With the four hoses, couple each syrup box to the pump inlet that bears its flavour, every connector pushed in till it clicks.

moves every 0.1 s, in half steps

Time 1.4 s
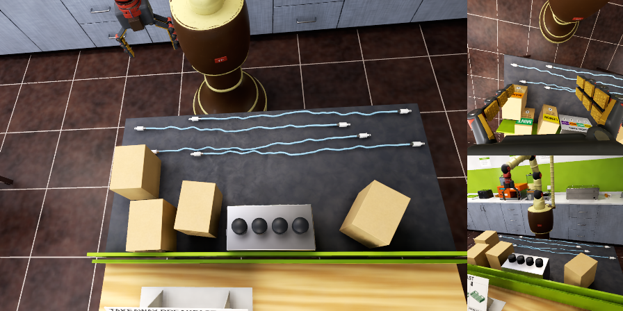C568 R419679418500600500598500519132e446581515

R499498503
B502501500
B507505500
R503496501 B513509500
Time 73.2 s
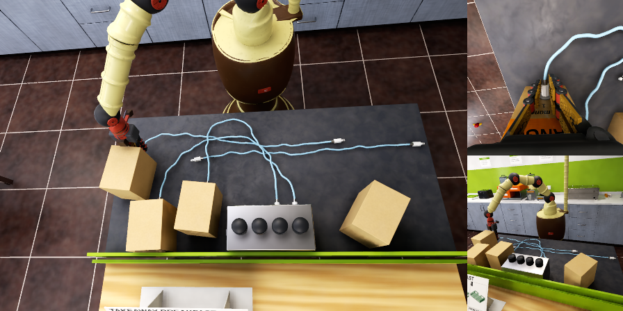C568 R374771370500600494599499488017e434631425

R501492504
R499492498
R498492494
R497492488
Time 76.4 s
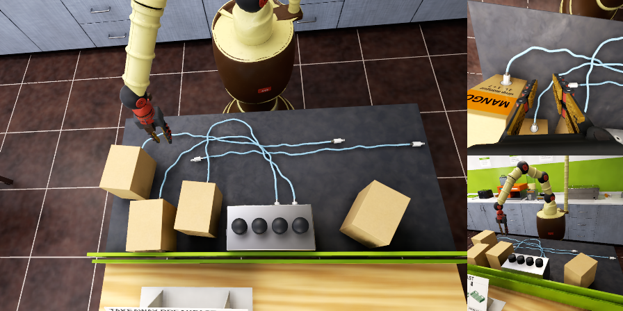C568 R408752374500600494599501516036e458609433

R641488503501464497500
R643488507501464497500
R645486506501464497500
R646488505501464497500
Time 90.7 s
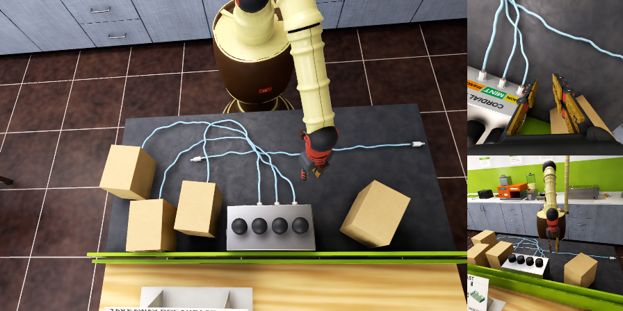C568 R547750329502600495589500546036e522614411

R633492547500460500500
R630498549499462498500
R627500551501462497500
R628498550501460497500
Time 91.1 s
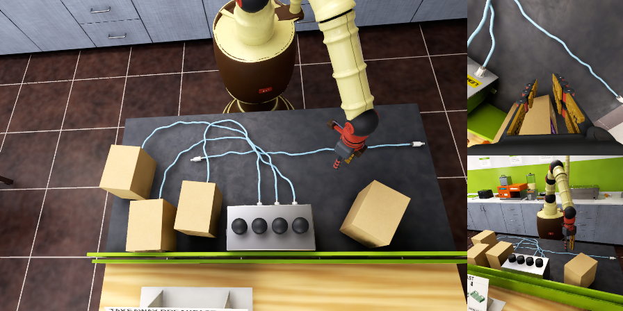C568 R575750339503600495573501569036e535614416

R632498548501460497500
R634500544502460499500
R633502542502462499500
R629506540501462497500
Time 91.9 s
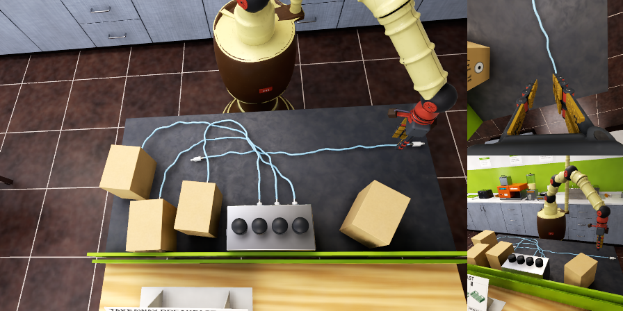C568 R630753356505600499525500597036e563627420

R616526542501466497500
R598534536499472498500
R565536527499482498500
R537528516499490496500
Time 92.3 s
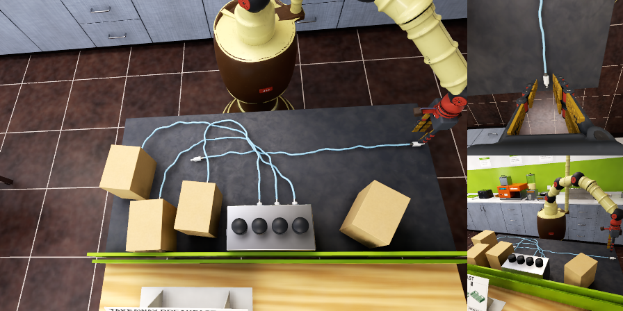C568 R651760363504600500505500600036e576638422

R512514507499496496500
R499502503
hold
hold
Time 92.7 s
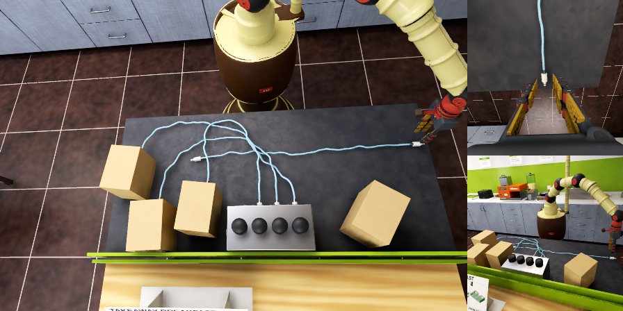C568 R653762364506600500503500600036e577640422

hold
hold
hold
R494494502
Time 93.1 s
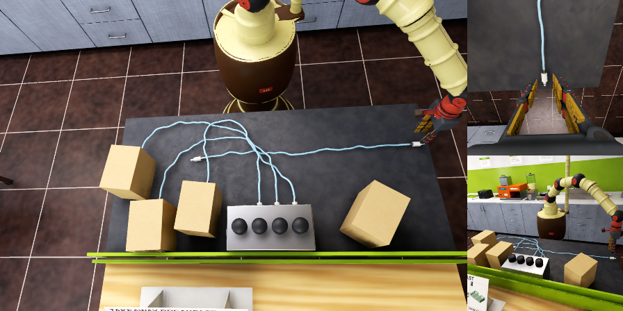C568 R653762364506600500503500600036e577640422

hold
hold
hold
R497520499
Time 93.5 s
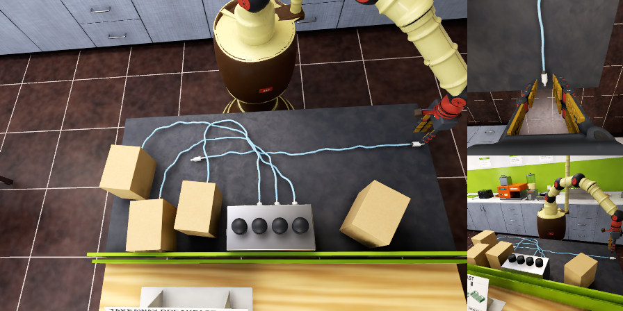C568 R652762364506600500503500600036e577640422

R496544498
R492568498
R494572499
R496562501
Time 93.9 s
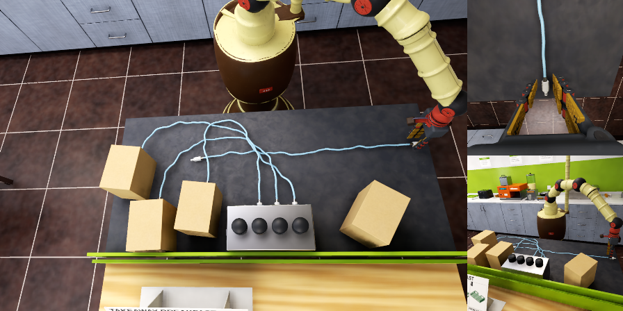C568 R652777363506600500503500600036e579647420

R497544502
R497520502
hold
R498498501500500500464
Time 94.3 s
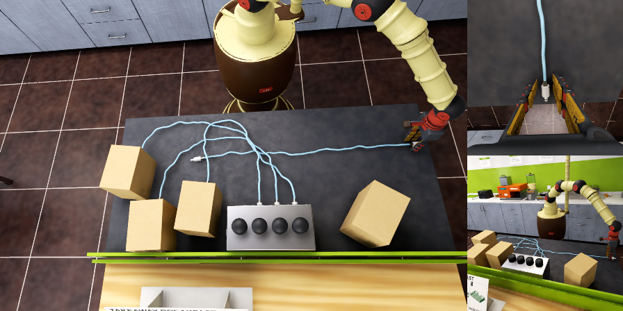C568 R652781363506600500503500600036e580651419

hold
hold
hold
hold
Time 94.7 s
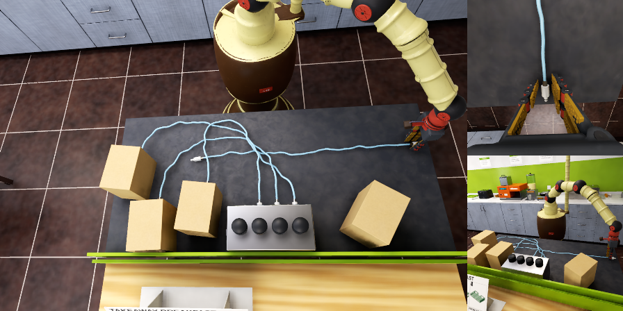C568 R652781363505600500503500600027e580652418

hold
hold
hold
hold
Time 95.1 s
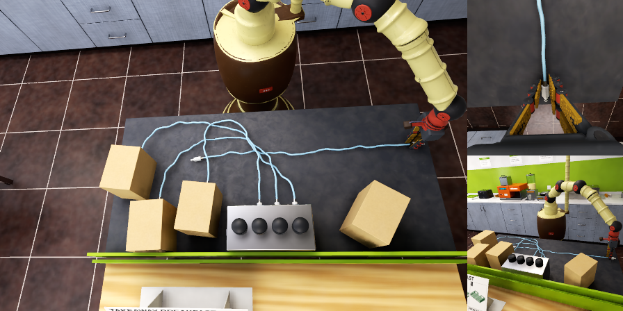C568 R652781363506600500503500600017e580652418

hold
R496494501
R492476498499502498500
R488452493499506498500
R482424488500514500500
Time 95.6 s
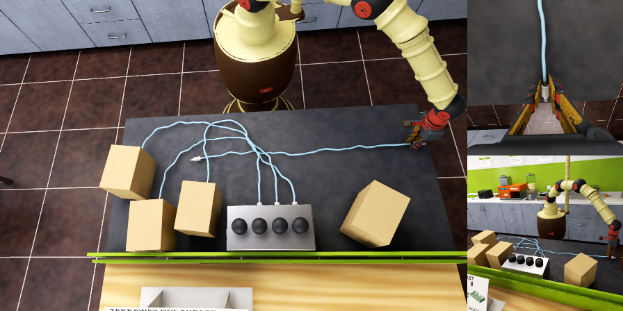C568 R651777362507600499505500600017e578648419

R478414485501520502500
R478426485501522502500
R483450489501518502500
R490476495500512500500
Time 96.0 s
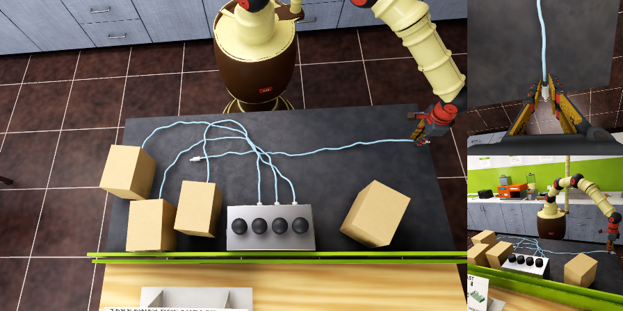C568 R647763359506600499519500598017e574640420

hold
R497496502
hold
hold
hold
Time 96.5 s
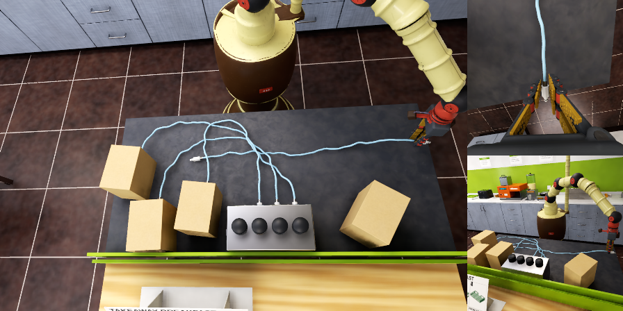C568 R647762359506600499521500598017e574639420

hold
hold
R498494504
hold
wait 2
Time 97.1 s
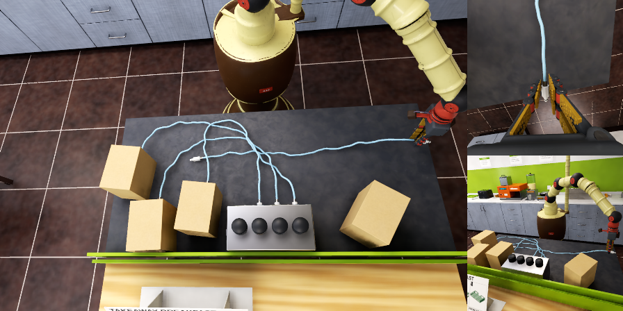C568 R647762359506600499521500598017e574639420

R491478494500510500500
R484458487500524500500
R477436479500540500500
R473430477500552500500
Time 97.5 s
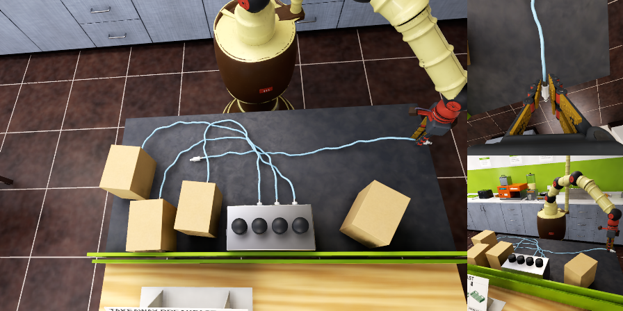C568 R644756357506600498536500593017e571634420

R474428474500558500500
R474438474501562502500
R472450475501562502500
R472462475500562500500
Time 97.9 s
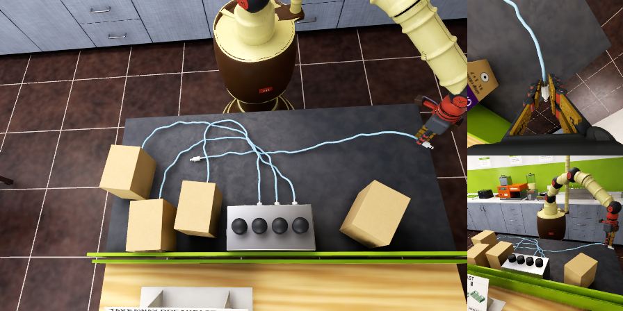C568 R639743351504600496572500570017e567629420

R472476475500562500500
R471490474500562500500
R471508474500562500500
R471524474500562500500
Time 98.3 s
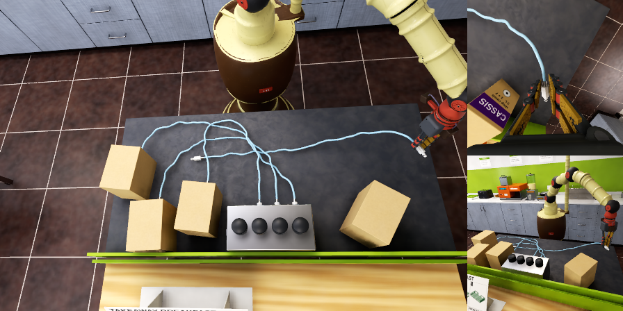C568 R634742345502600495595500532017e565628418

R468542473500562500500
R468554473500562500500
R467568476500562500500
R469576478500562500500
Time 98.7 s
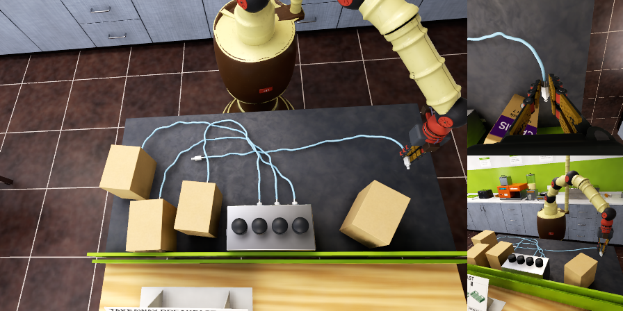C568 R628753340499600495599500488017e565635413

R465576473497562499500
R463570465497558499500
R458554454499546498500
R458534446499532498500
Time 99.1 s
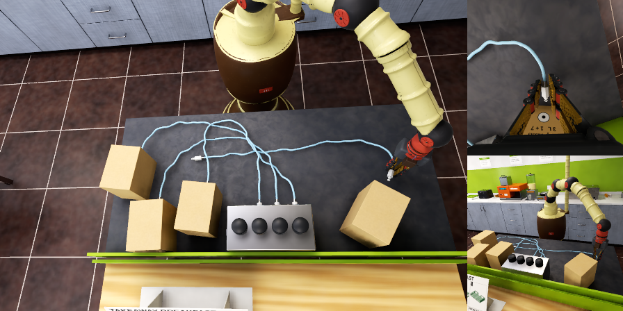C568 R620769332497600496587500450017e564645406

R463512450499518498500
R471502464498510501500
R485496481498504501500
R494494494
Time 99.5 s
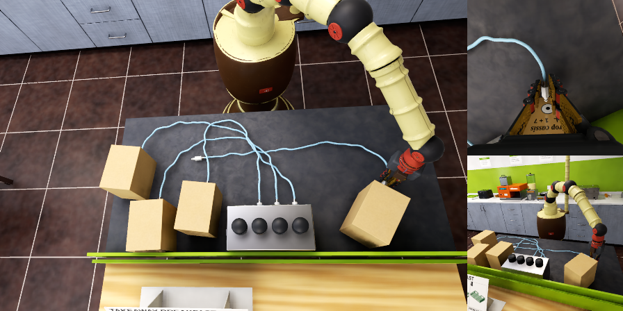C568 R615771324497600495581500442017e562649401

hold
hold
hold
hold
hold
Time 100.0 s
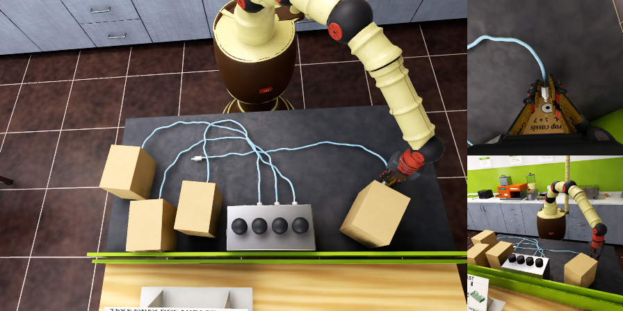C568 R615771323496600495582500442017e562649401

R492496488
R488496474
R485498469
R484496472
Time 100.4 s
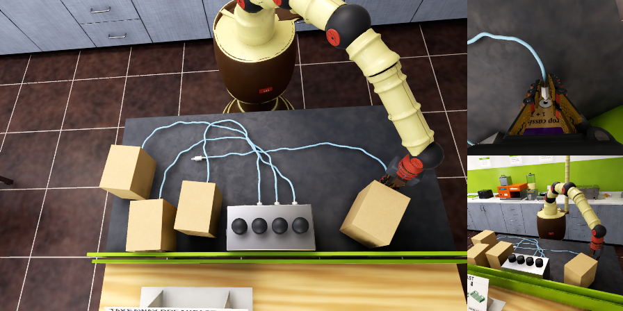C568 R613771318496600496582500442017e561652399

R484496479499500498500
R485494484
R486494483
R486494483
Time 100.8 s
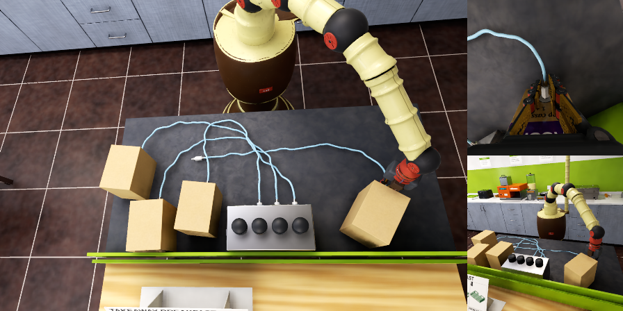C568 R611771316497600496582500442017e559654397

R485492481
R486492478
R487492480
R491492487
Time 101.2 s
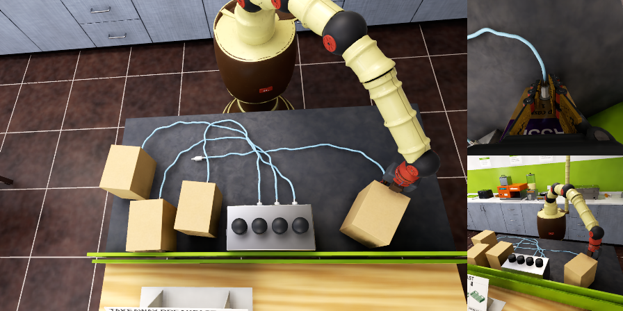C568 R610771315497600497582501442017e559655395

R496494491
R499494496
R503496501
R502496503
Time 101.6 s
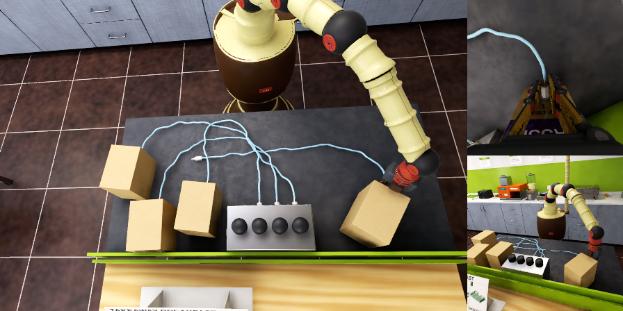C568 R610771315497600496581500442017e559655396

R502496503
hold
hold
R502496503500500500519
hold
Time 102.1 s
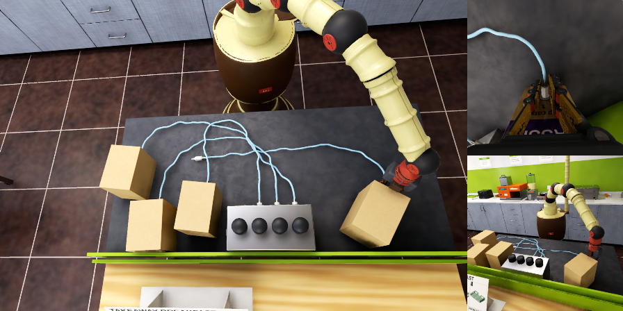C568 R610771315497600496581500442017e559654396

R502496503
hold
hold
hold
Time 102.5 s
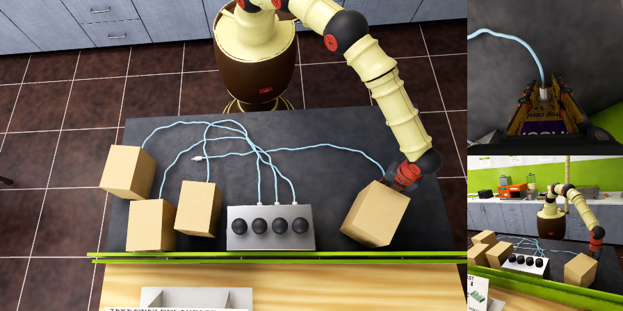C568 R611771315497600496582500442036e560655396

hold
hold
R499484506
R504466509
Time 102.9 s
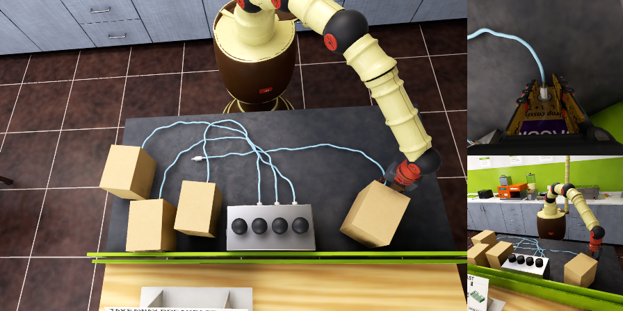C568 R611771315497600496582500442036e560654397

R512440518
R523420535500502500500
R505418552499508498500
R462436566500514500500
